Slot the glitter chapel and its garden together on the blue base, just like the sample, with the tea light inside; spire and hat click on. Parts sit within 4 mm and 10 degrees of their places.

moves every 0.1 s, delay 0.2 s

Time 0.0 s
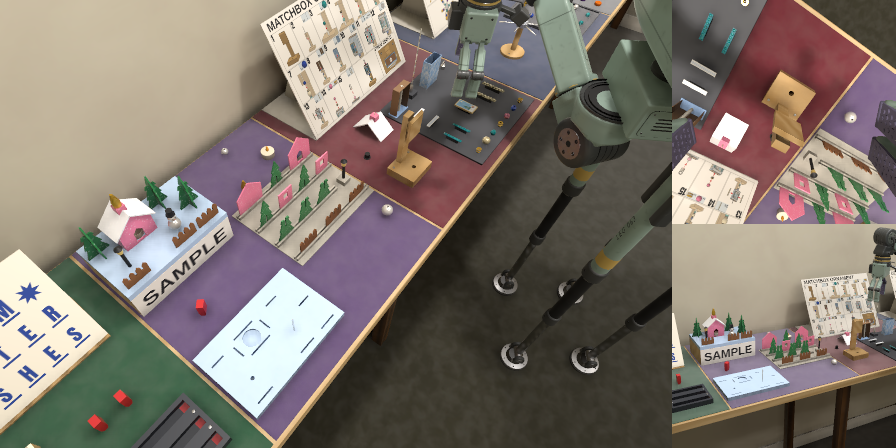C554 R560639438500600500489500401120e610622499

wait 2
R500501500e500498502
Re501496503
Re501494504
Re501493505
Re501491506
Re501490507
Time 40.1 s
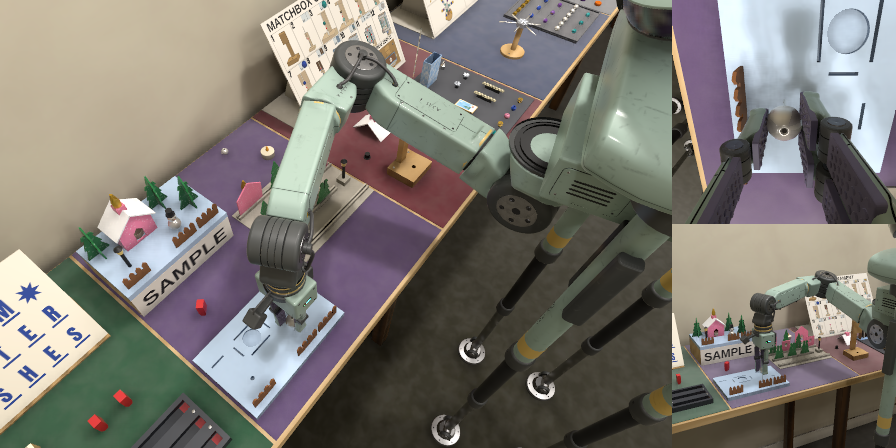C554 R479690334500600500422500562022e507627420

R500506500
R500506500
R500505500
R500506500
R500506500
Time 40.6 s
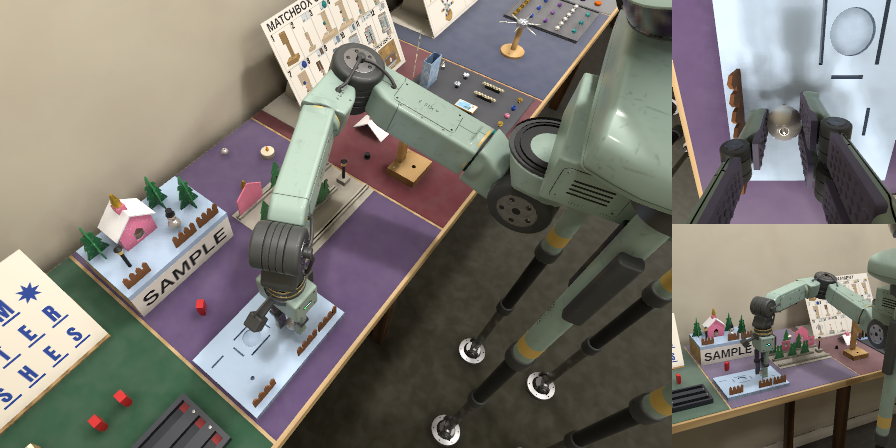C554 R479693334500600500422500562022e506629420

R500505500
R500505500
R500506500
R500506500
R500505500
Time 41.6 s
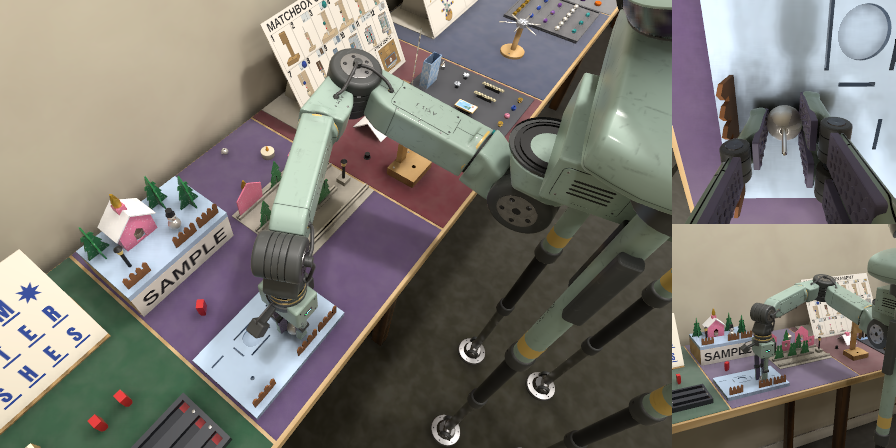C554 R479699334500600500422500562022e506631420

R500502500500500500509
hold
hold
hold
hold
R500493500
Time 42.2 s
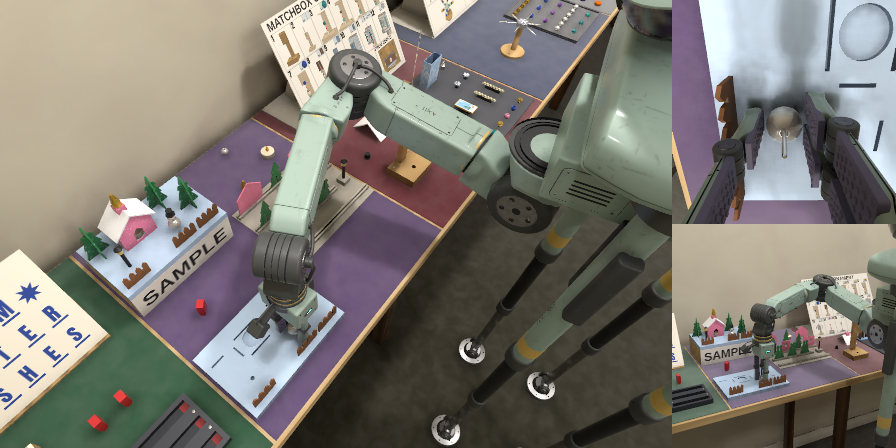C554 R479700334500600500422500562032e506631420

R500481500
R499470502
R499465504
R495467513500500500503
R489471526501500501503
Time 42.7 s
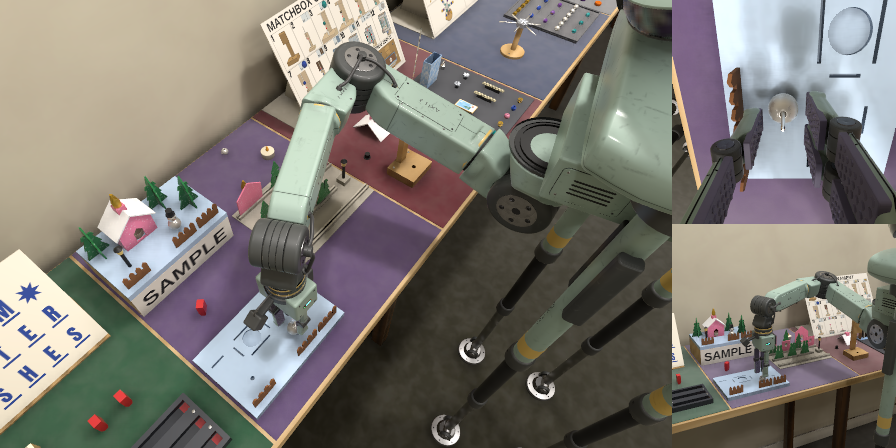C554 R479691335500600500422500562032e507628420

R484479539501500501503
R481485548501500501495
R480488551
R479489553501500501500
R479490553502500501500
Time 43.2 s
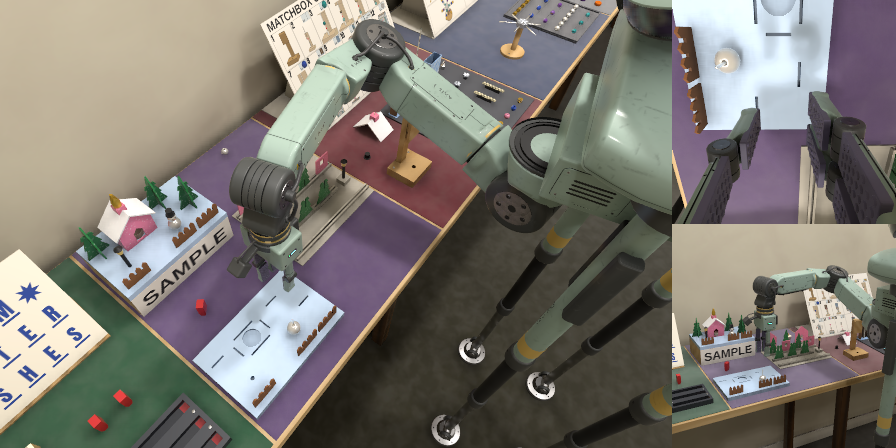C554 R472678352498600501422498562034e515623429

R479491552502500501500
R478492554
R479495554501500502500e516506516
R479497554502500502500e514507514
R479499552
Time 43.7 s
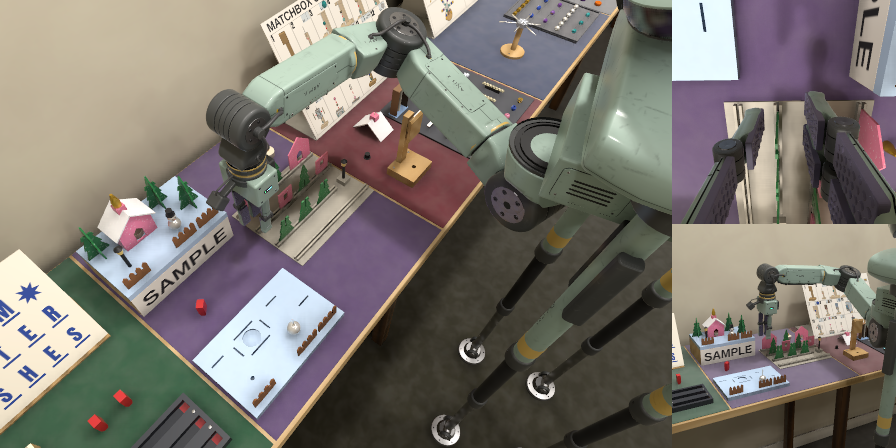C554 R461673380497600502422496562030e526624441

R479500552502500501500
R479503553502500502500
R479505552
R479506552501500502500
R479508552502500502500
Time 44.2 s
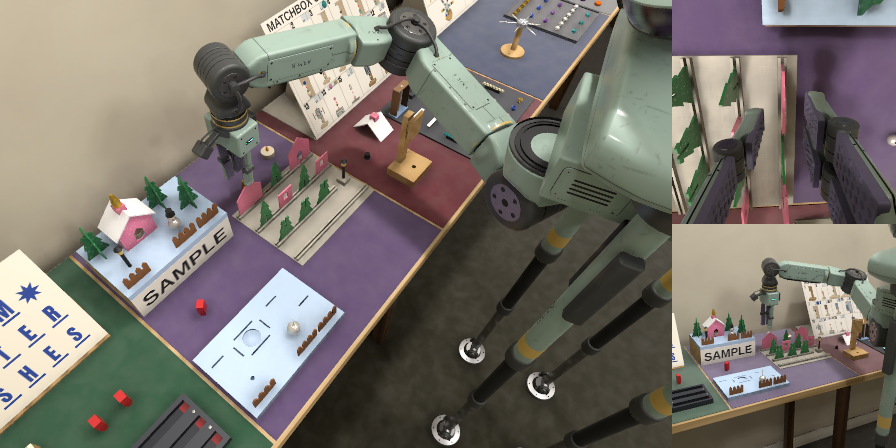C554 R449674408494600504422493562030e532627446

R479509551
R479510551502500502500
R479511551
R480513549502500502500
R482516541
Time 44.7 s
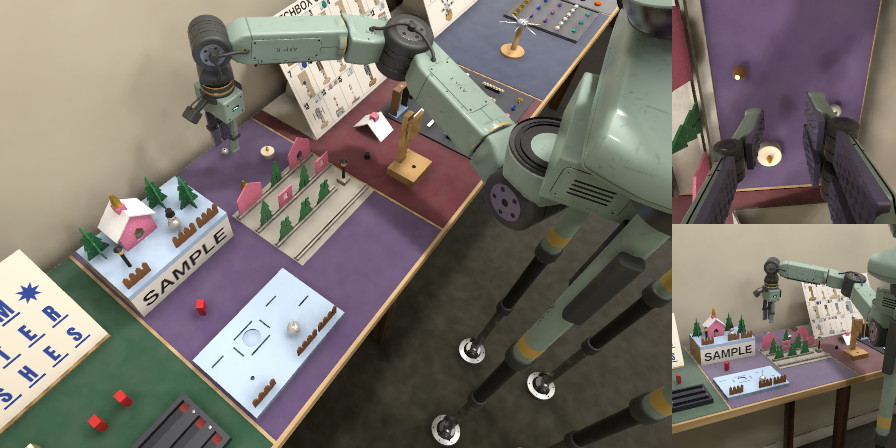C554 R439678436492600506422490562030e531631447

R487521530
R492525516
R495527507
R498527502501500501500
R499520500
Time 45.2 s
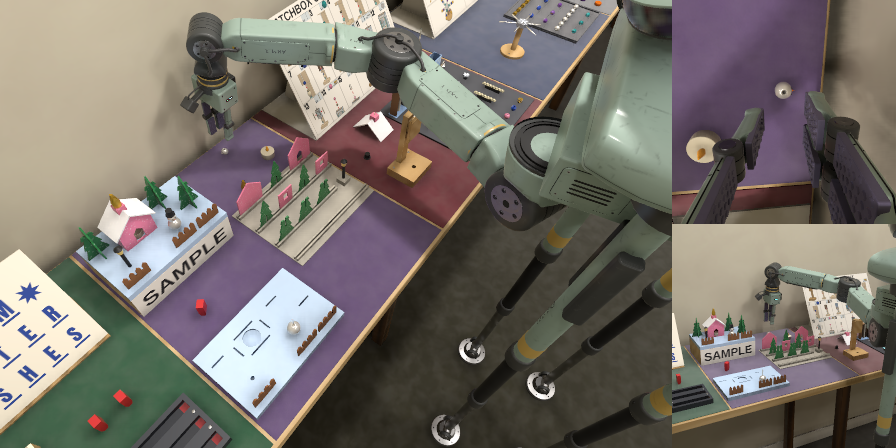C554 R432688452491599507422489562030e527637446

hold
hold
hold
R500500500
hold
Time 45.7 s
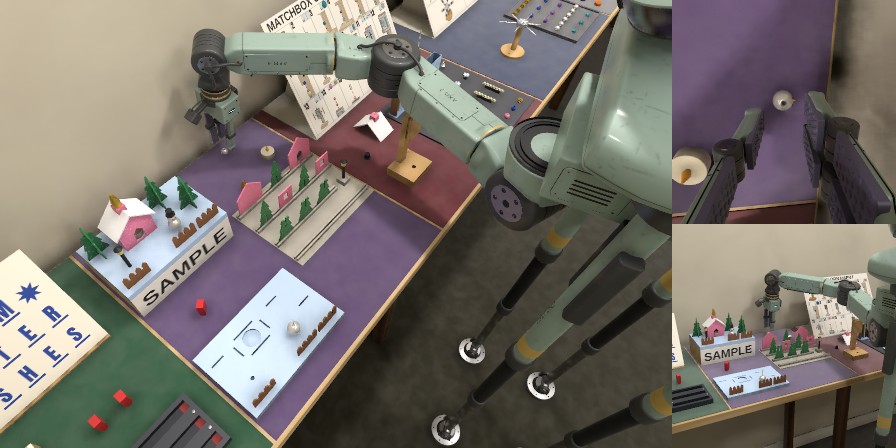C554 R432695452491599508422488562030e527641446

R500501500500496500500
R499501499500490499500
R499501499500482498500
R499501499500476497500
R499502500501472497500
R499502500501470497500
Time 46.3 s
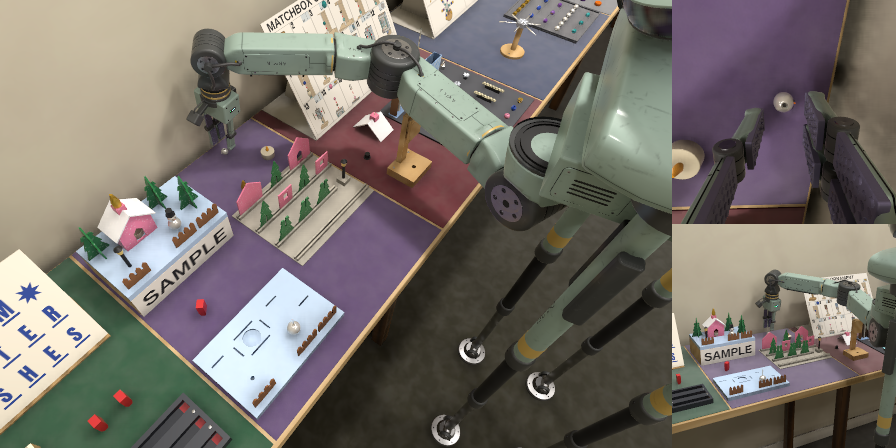C554 R431695452491599506414489550030e527641446

R499503500501470497500
R499503500502469497500
R499502499502469497500
R499502500502469498500
R499502500503469498500
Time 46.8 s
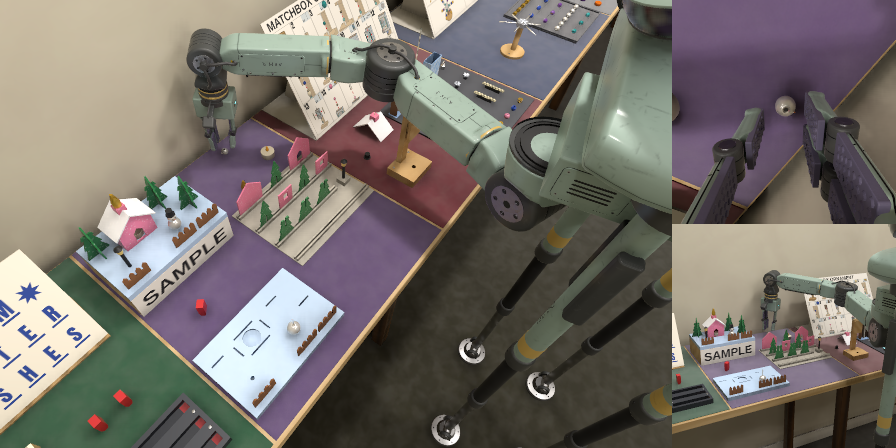C554 R431696452494600504400494499030e525642444

R499502500503469498500
R499502499503471499500
R499504500503474499500
R499511501502484499500
R499517501501494500470
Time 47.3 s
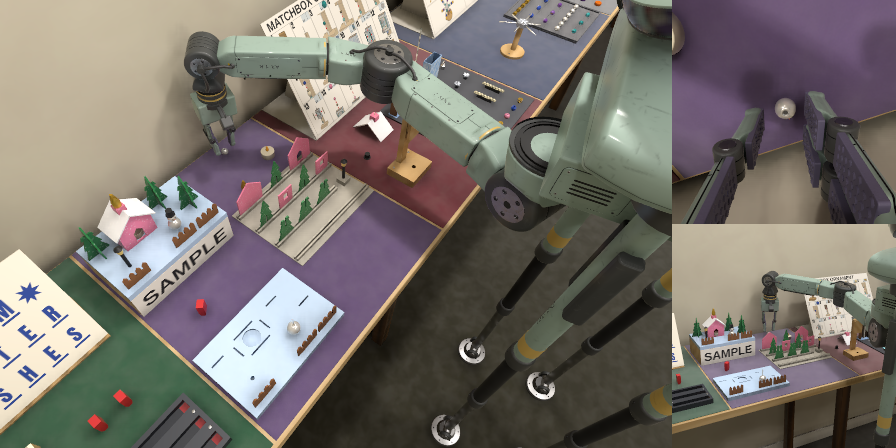C554 R430697452494600506416499445030e524642444

R499513500500499500500
R500505500
hold
hold
hold
